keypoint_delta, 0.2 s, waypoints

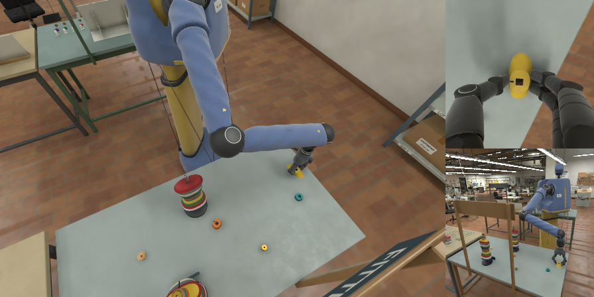R 392 1052 595, 0 100 0, 77 0 64, 38, tips 0 -31 176, 15 29 178, -15 29 177. Base. Camera 1076, -1 82 57, 100 1 0

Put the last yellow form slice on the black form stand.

R524500529508500515492501485t500508497i500494499m500494499 B500500500
